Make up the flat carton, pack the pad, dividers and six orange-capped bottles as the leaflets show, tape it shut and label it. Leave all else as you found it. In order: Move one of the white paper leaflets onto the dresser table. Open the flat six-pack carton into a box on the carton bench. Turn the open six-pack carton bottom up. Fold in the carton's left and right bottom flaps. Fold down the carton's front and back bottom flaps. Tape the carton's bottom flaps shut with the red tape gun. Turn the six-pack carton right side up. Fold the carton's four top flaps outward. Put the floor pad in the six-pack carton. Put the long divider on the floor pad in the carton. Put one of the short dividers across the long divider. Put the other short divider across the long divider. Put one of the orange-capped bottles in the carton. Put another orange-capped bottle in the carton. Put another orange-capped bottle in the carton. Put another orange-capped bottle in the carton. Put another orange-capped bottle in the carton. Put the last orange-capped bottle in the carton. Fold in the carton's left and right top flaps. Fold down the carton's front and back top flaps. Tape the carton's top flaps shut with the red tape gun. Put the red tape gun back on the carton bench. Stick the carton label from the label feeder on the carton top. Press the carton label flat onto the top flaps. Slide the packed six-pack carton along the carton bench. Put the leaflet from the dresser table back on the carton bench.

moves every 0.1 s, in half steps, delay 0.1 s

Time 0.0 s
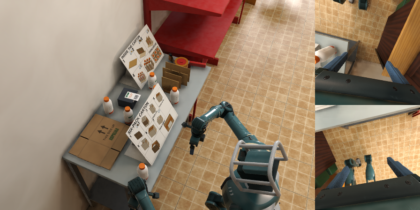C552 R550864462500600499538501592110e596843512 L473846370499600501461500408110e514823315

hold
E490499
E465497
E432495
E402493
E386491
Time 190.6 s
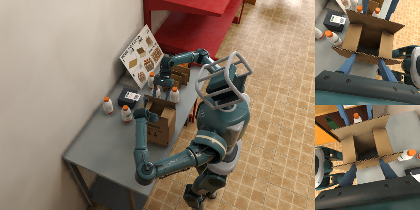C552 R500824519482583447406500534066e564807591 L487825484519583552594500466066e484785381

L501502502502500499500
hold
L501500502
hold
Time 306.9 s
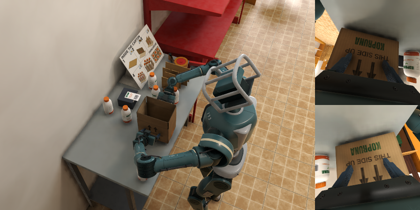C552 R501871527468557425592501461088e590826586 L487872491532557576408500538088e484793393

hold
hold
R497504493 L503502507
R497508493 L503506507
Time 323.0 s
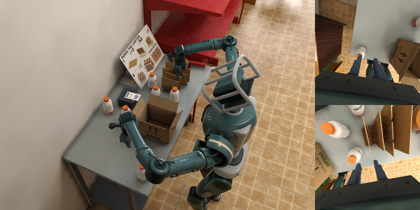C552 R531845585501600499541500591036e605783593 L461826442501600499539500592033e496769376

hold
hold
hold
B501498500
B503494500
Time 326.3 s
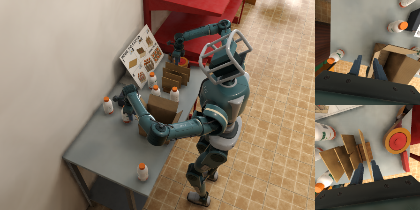C552 R531858629500600498541502591024e604787638 L461826486501600499538500592033e497769420

R500534500
R500532500500500500503
R500520500
hold
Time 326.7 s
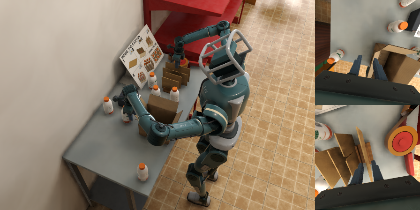C552 R531864629500600497541503591024e603789638 L461826486501600499538500592033e497769420

R500500500500500500495
hold
hold
hold
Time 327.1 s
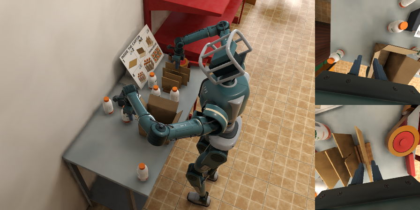C552 R531865629500600497541503591022e603789638 L461826486501600499538500592033e497769420

R500500500500500500478
hold
hold
hold
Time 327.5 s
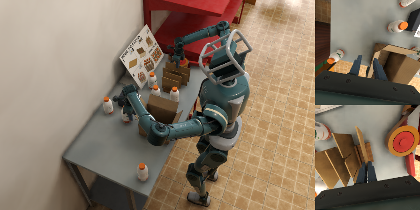C552 R531865629500600497541503591002e603789638 L461826486501600499538500592033e497769420

hold
hold
R501486502
R501472502
R501466502
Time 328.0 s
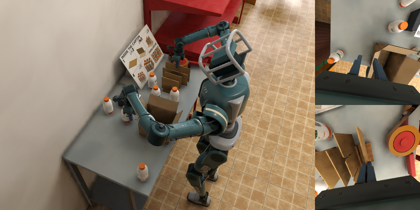C552 R531863629499600496541504591002e604789638 L461826486501600499538500592033e497769420

R501466502
R501466502
R501468502
R500480500
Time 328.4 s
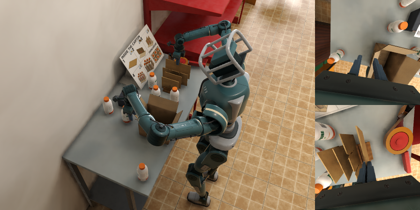C552 R531856629499600497541503591002e605787638 L461826486501600499538500592033e497769420

R500492500
hold
hold
R498466496
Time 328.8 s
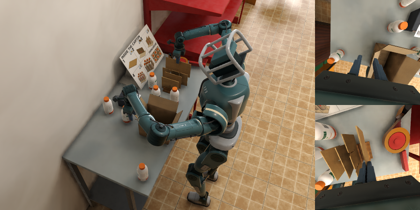C552 R531854629500600497541503591002e605787638 L461826486501600499538500592033e497769420

R498430494
R500412496
R502416495
R501418493
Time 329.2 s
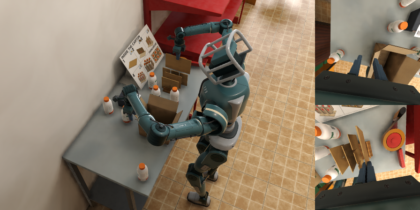C552 R531840628499600497541503591002e606784637 L461826486501600499538500592033e497769420

R496422486500500500500
R488438462498500501500
R481458434496500502500e474470494
R476468419494498502500
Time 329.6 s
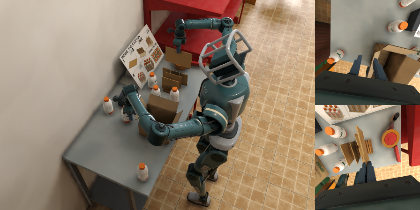C552 R530825622499600496541504591002e603779636 L462826486501600499538500592033e497769420

R476470417494498502500
R477470421494500502500
R478470422494500502500
R478468422494498502500e463468485
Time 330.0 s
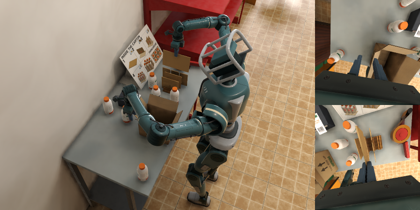C552 R526819607497600493540507591002e597775635 L461826486501600499538500592033e497769420

R478466422494498502500
R475464421494500502500
R475464420493500503500
R476468417e456464473
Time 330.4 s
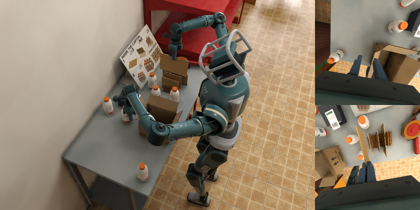C552 R520811588496599489540511591002e586767630 L461826486501600499538500592033e497769420

R475472415494498502500
R473482411494498502500
R473492410493500503500e448476465
R471498410493500503500
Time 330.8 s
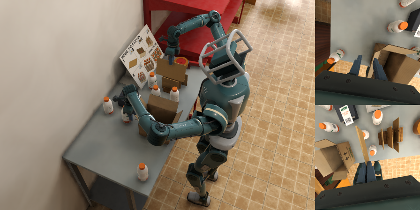C552 R515806570494599486539516591002e575760623 L461826486501600499538500592033e497769420

R470498413493500503500
R469500411493500503500e446484454
R468502409494500502500
R471502406494498502500
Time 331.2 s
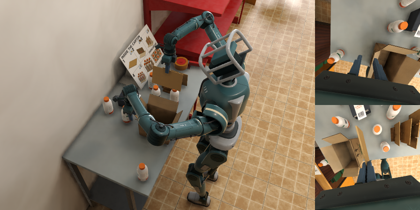C552 R508806551493598481539520590002e564756613 L461826486501600499538500592033e497769420

R473502405493498503500e449488446
R472502408493500503500
R469500407493500505500
R468498403493500505500e454494433
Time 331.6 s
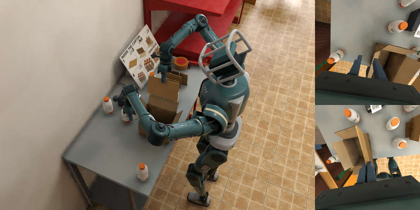C552 R503807534492597477538524589002e555755604 L461826486501600499538500592033e497769420

R468498405494500502500
R469498407494500502500
R470504413494498502500e464504430
R479524439
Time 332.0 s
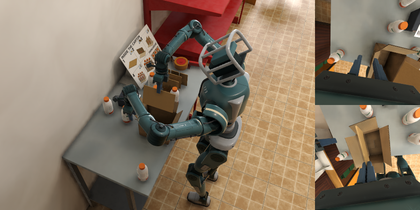C552 R496806511490596473537529588002e544755585 L461826486501600499538500592033e497769420

R489546468497500503500
R494558485
R495552489
R496534491
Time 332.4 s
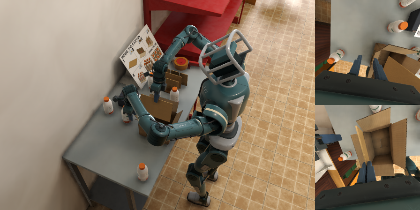C552 R493816504488595471536531588002e540759582 L461826486501600499538500592033e497769420

hold
hold
hold
hold
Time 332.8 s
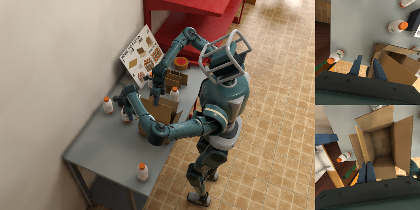C552 R493819503488595471536531588002e539759581 L461826486501600499538500592033e497769420

hold
R500504500
R500510500
R500512500
R502512499
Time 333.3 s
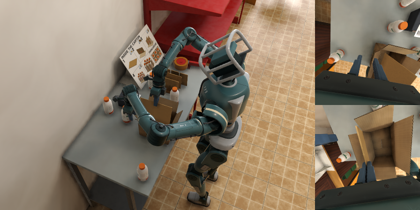C552 R493820503488595471536531588002e539760581 L461826486501600499538500592033e497769420

R502512499
R500514500
R498512501e498500496
R500512500
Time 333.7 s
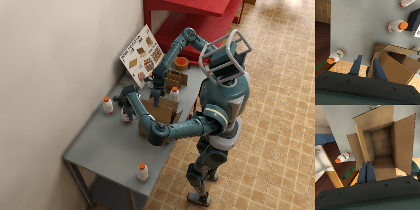C552 R493823503488595471536531588002e539761581 L461826486501600499538500592033e497769420

R500512500
R500512500
R498512501
R500512500
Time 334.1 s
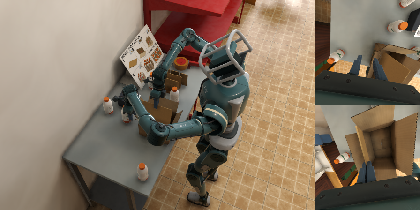C552 R493825503488595471536531588002e538761581 L461826486501600499538500592033e497769420

R500510500
R500510500
R498512501
R500512500
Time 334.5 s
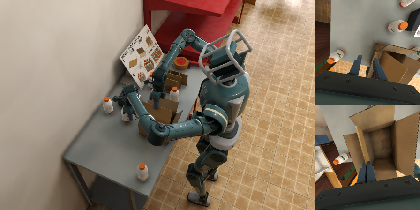C552 R493827503488595471536531588002e538762581 L461826486501600499538500592033e497769420

R500510500
R500510500
R500510500
hold
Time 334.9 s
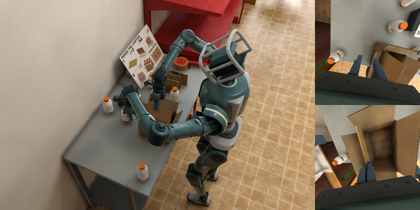C552 R493830503488595471536531588002e537763581 L461826486501600499538500592033e497769420

hold
hold
R500520500
R500542500
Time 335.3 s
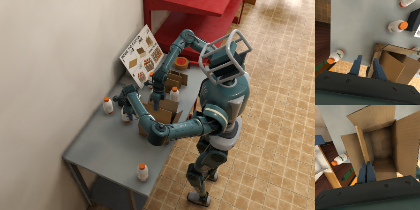C552 R493830503488595471536531588002e537764581 L461826486501600499538500592033e497769420

R499554498e490516491
R498552496
R499550498
R500548500
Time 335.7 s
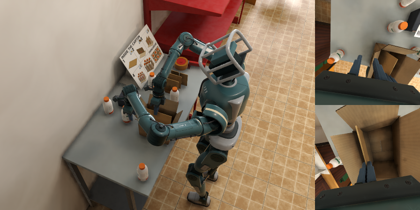C552 R493843502488595471536531588002e535768580 L461826486501600499538500592033e497769420

R500550500
R498550501
R498548501
R500548500e492520491
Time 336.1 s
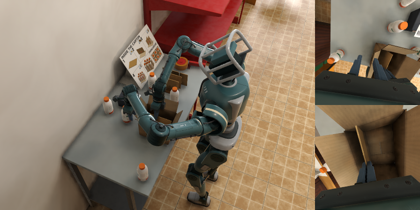C552 R493853503489595471536531588002e532774579 L461826486501600499538500592033e497769420

R500548500
R500546500
R499528498
R500510500
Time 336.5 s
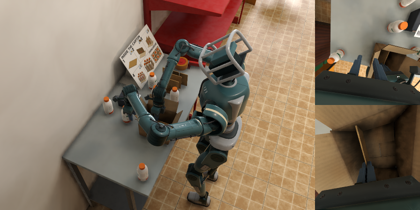C552 R493862502488595471536531588002e531778577 L461826486501600499538500592033e497769420

hold
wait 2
R500504500
R500508500
R500510500
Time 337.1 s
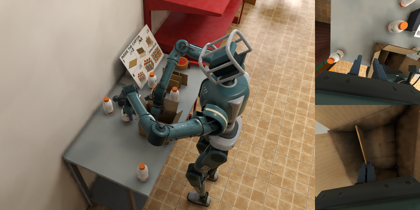C552 R493862502488595471536531588002e531778577 L461826486501600499538500592033e497769420

R500510500
R500510500
R500510500
hold
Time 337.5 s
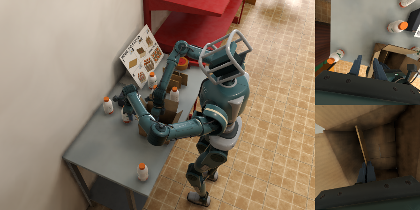C552 R493865502488595471536531588002e530780577 L461826486501600499538500592033e497769420

hold
hold
R501500502502500499520
hold
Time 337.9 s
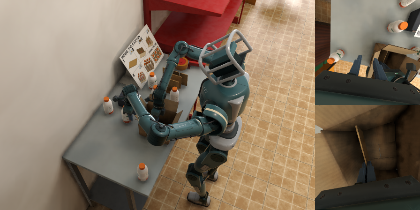C552 R493865503489595472536530588002e530780577 L461826486501600499538500592033e497769420

R500500500500500500500
hold
hold
hold
R500500500500500500524
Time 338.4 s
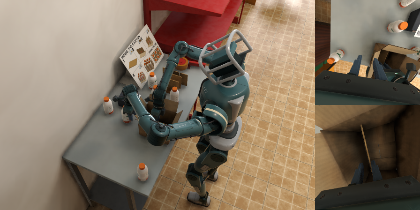C552 R493865503489595472536530588022e530780577 L461826486501600499538500592033e497769420

hold
hold
hold
hold
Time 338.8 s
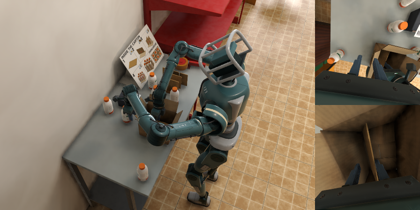C552 R493865503489595472536530588046e530780577 L461826486501600499538500592033e497769420

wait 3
R500496500
R501490502
R502484504
R502480506e505482507
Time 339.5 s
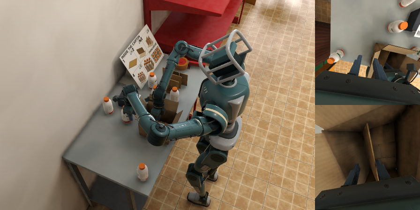C552 R493864503489595472536530588046e531779577 L461826486501600499538500592033e497769420

R502476504500500500503
R501474502
R501462502500500500491
R502442504
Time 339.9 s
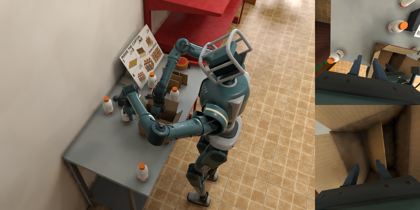C552 R493859503488595472536530588049e532775579 L461826486501600499538500592033e497769420

R505426507500500500484
R507418510e522458517
R510420519499500498495
R516426532
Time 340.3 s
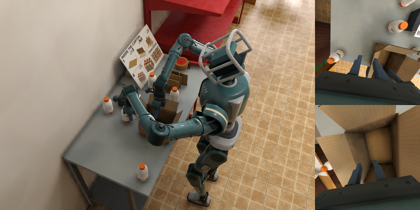C552 R494845505488595472536531588033e535769582 L461826486501600499538500592033e497769420

R515444535
R509472520
hold
hold
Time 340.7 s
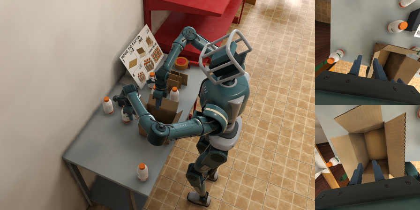C552 R497833511489595471536531588028e540764589 L462825486501600499538500592033e497769420

hold
hold
R514502533504500498503e515490520
R526504567507500497497
